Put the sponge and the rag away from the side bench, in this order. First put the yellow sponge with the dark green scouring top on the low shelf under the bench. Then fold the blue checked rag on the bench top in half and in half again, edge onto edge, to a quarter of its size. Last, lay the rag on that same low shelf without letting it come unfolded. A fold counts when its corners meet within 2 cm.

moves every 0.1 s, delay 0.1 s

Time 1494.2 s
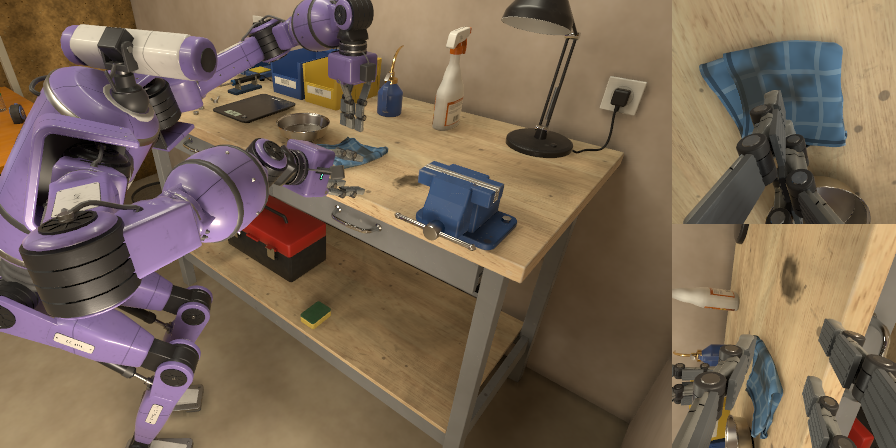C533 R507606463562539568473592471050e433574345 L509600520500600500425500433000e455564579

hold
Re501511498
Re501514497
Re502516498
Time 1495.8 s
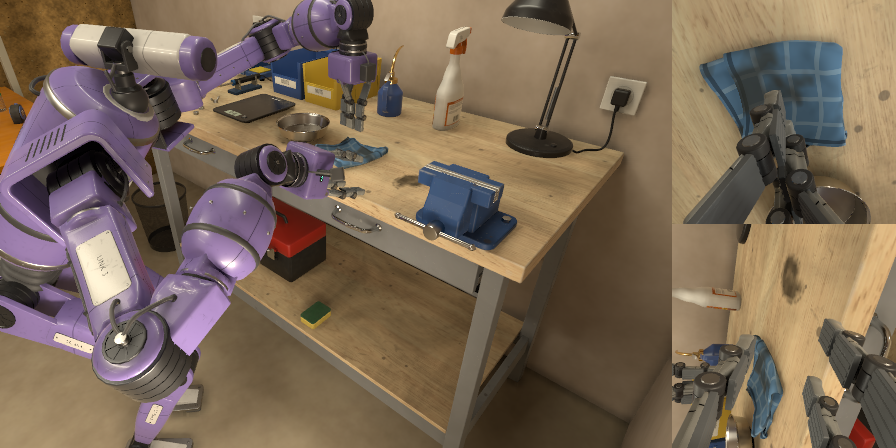C533 R507607463563536569476593473050e438614348 L509600520500600500425500433000e455564579

R494521501514500488500e464557505
R494520502513500489495e463555509
R495519503511500490500
R497516504508500492500
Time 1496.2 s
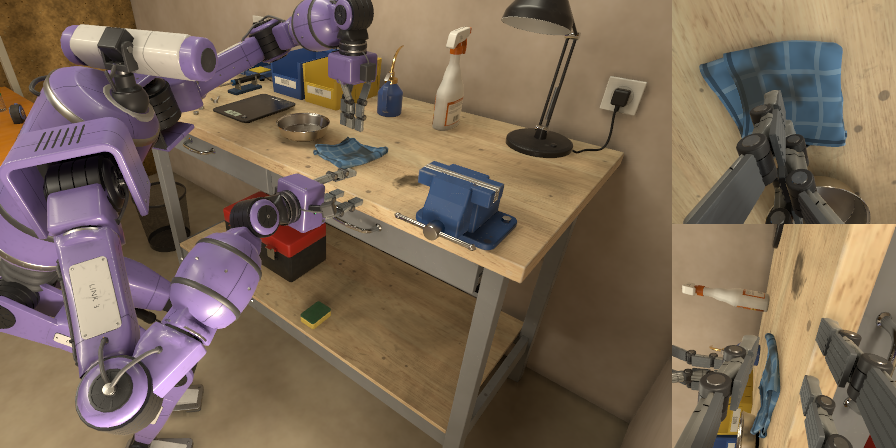C533 R504616464566511574492599492045e424637351 L509600520500600500425500433000e455564579

R500510504
R501504504
hold
hold
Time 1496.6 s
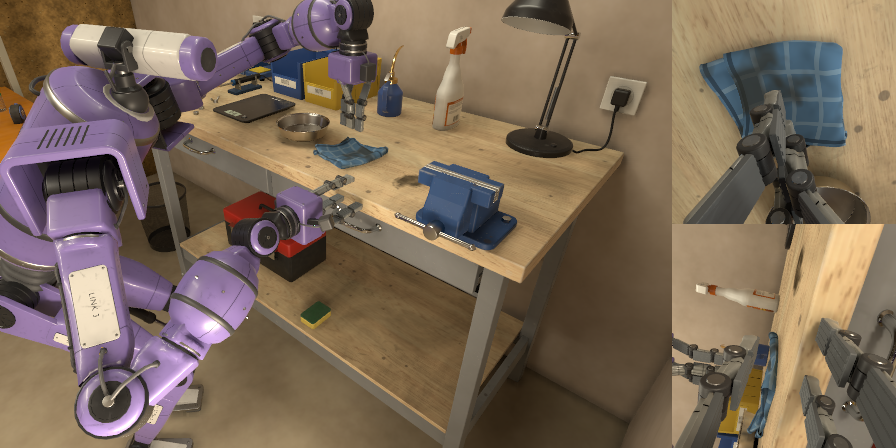C533 R504620465567504574497600497045e418647355 L509600520500600500425500433000e455564579

hold
hold
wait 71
L498500505
L495501510
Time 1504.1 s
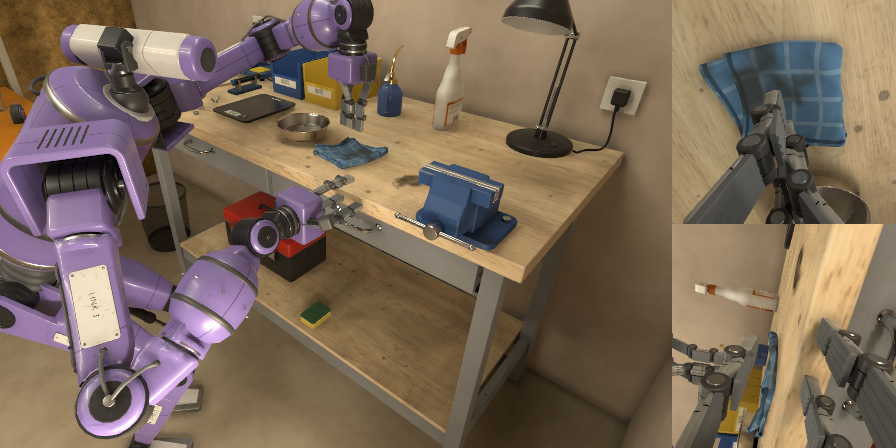C533 R504620465567504574497600497045e418647355 L509600520500600500425500433000e455564579

L492502515
L490502517
L491502515
L494502511
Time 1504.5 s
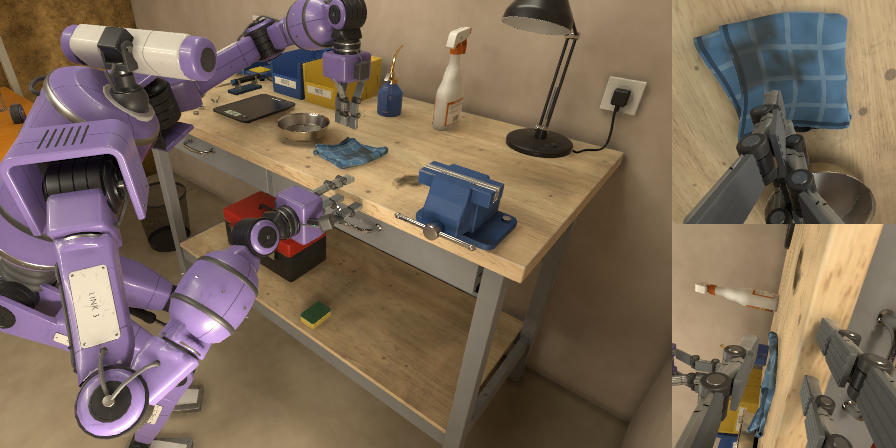C533 R504620465567504574497600497045e418647355 L505601527500600500425500433000e450565584

L497501505
hold
L500500500
hold
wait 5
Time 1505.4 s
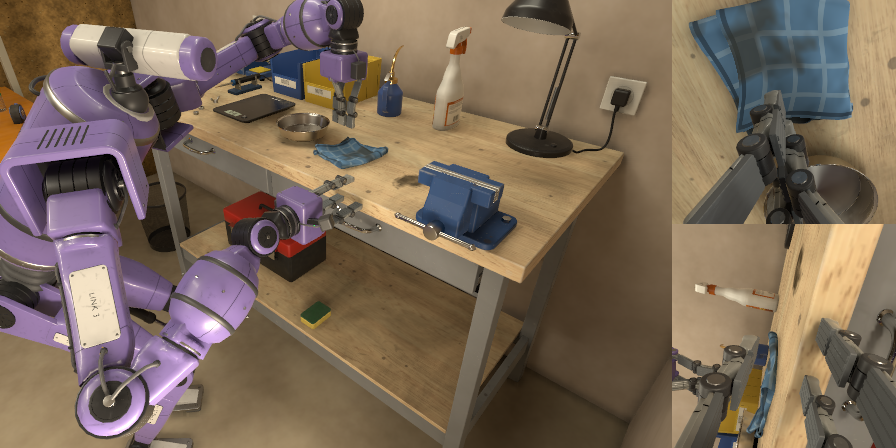C533 R504620465567504574497600497045e418647355 L504601529500600500425500433000e448565586

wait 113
L495503494
L489508487
L483512480e500500500
L479514477e501500499
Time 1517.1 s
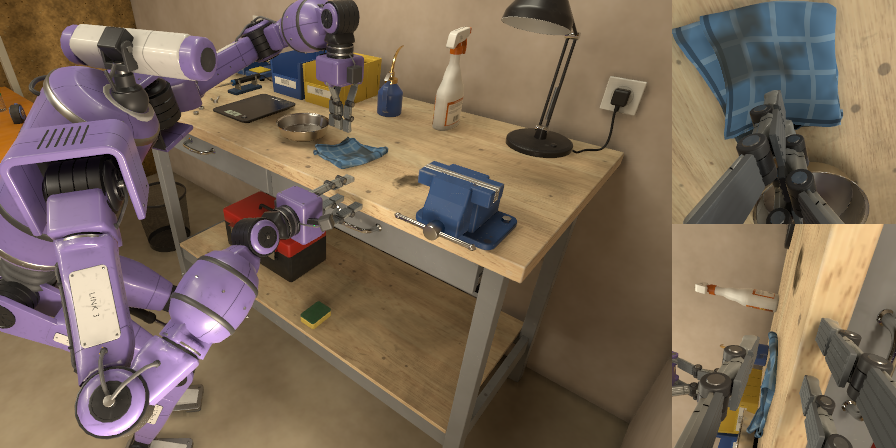C533 R504620465567504574497600497045e418647355 L501604525500600500425500433000e448566586

L481514479e501500499
L486513485e502503499
L492511491e502503499
L496511496
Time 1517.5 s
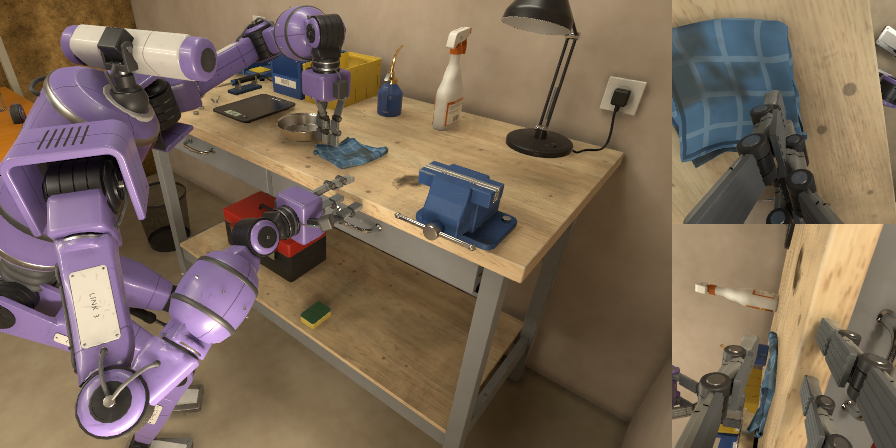C533 R504620465567504574497600497045e418648355 L494610517500600500425500433000e449566586

L497509498
L497508498
L497507498
L498507498
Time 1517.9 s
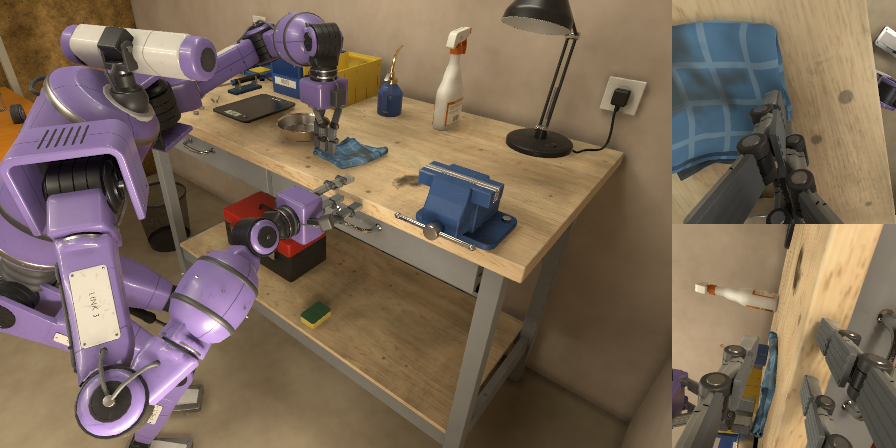C533 R504620465567504574497600497045e418647355 L492614515500600500425500433000e449568586

L498506498
L498506498
L497506498
L497505497
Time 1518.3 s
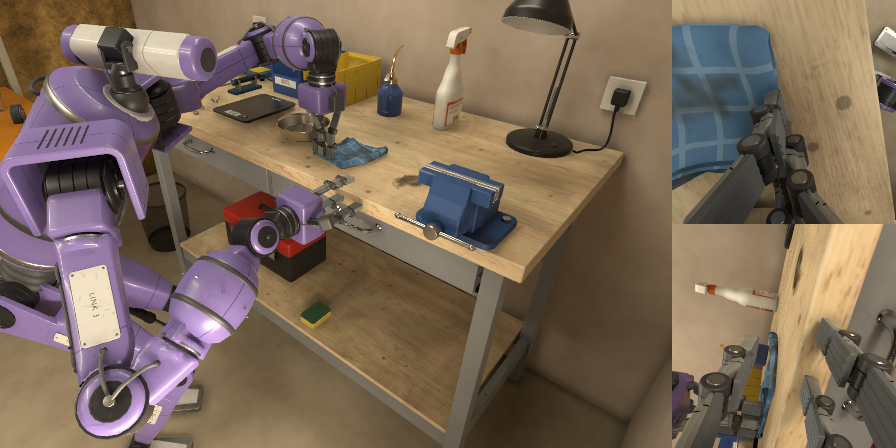C533 R504620465567504574497600497045e418647355 L491616515500600500425500433000e449569586

L498504498
L499503498
hold
L500502500
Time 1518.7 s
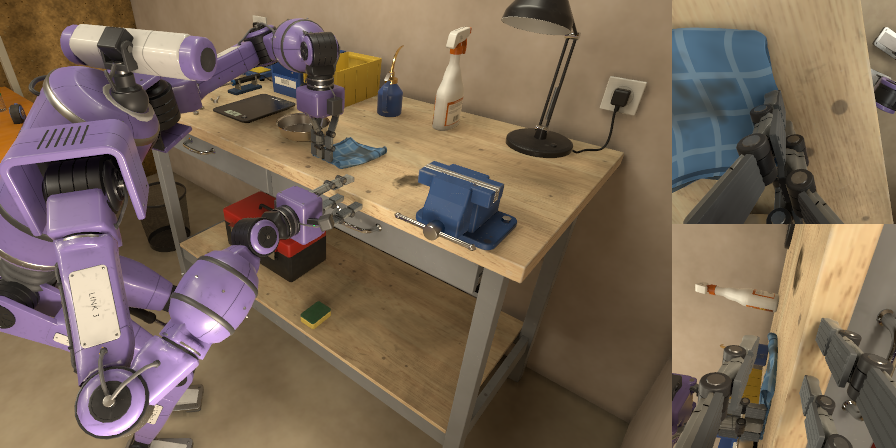C533 R504620465567504574497600497045e418647355 L490618514500600500425500433000e449569586

L500502500
hold
L500500500
L500496500
L500490500
L502482501
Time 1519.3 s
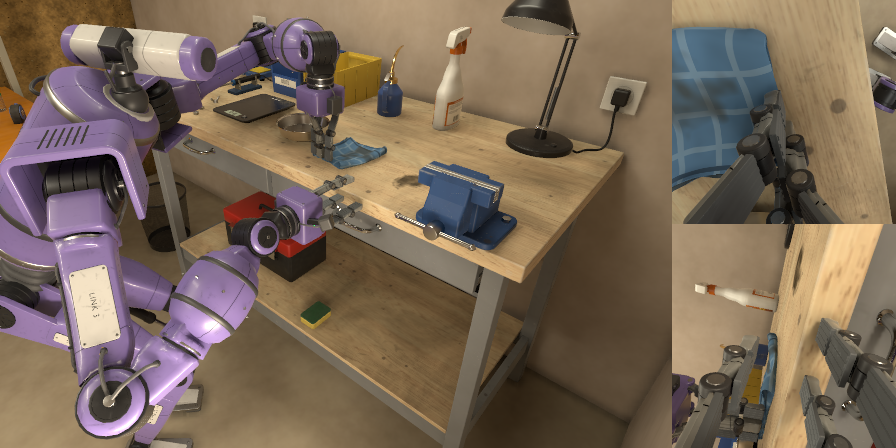C533 R504620465567504574497600497045e418648355 L490616514500600500425500433000e449569586

L504478504
L511479512
L519482519
L523485523e497495501
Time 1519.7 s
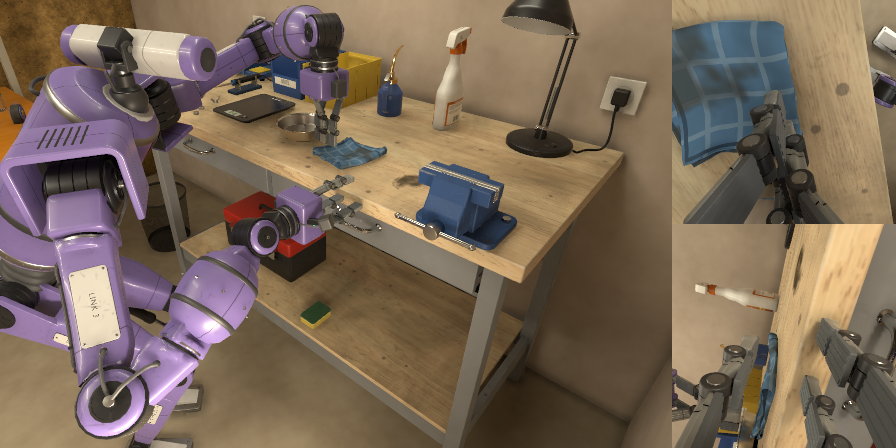C533 R504620465567504574497600497045e418648355 L494607517500600500425499433000e449567586

L523487523
L519489519
L514492514
L508496508
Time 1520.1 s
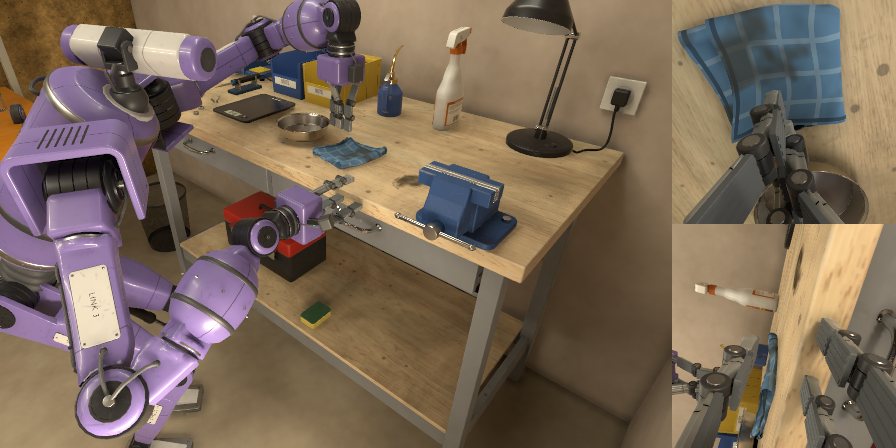C533 R504620465567504574497600497045e418648355 L503602526499600499425499433000e448565586

hold
hold
hold
hold
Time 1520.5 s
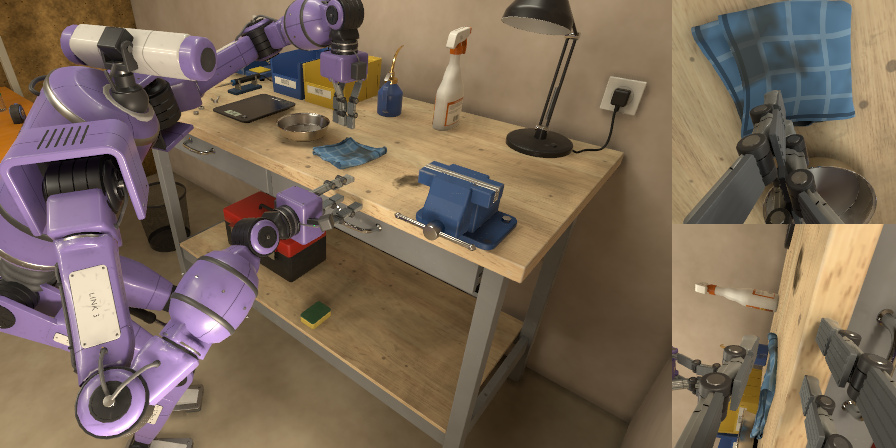C533 R504620465567504574497600497045e418648355 L504601528500600500425499433000e448565585

hold
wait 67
L502506495
L504514489500501500500
L506522484500502500500
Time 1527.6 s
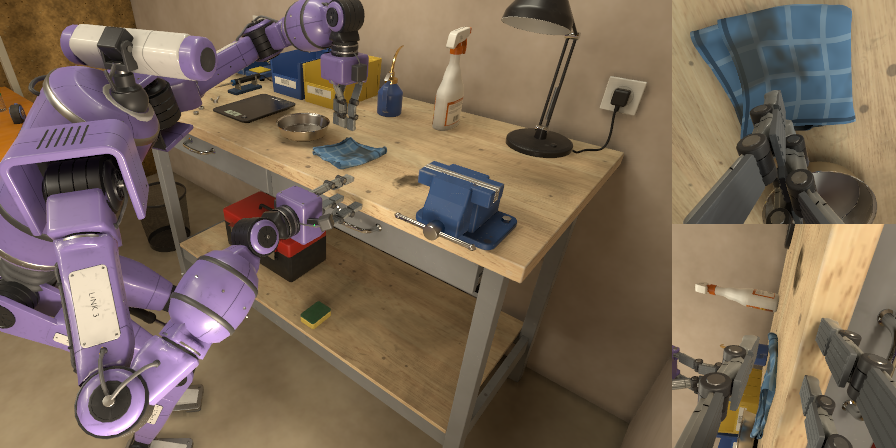C533 R504620465567504574497600497045e418647355 L505603526500600500425500433000e449565585

L507525483500503500500
L505522488
L502516495
L500512499e498500502
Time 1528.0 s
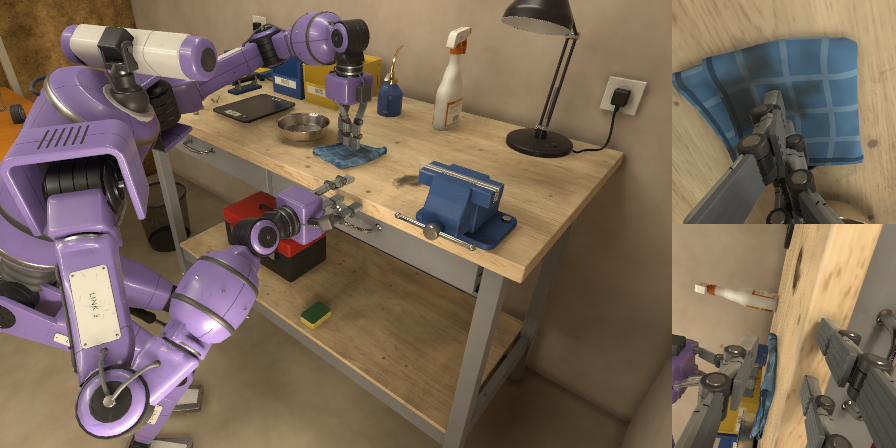C533 R504620465567504574497600497045e418648355 L507613520499600500423500436000e453569582

R500500500 L500511500e498500502
L500509500
L500508499
L503503494
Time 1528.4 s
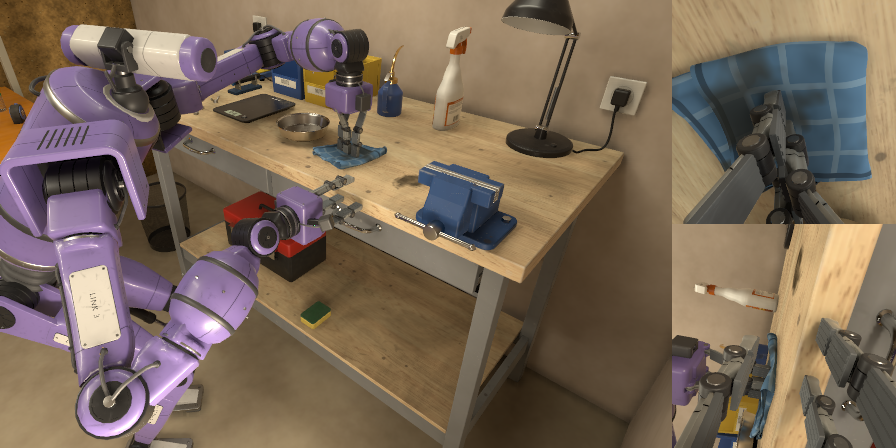C533 R504620465567504574497600497045e418648355 L507618520499600500423500436000e453570583

L505500488500499500500
L507500481500498500500
L509501476500497500500
L510500474500497500500
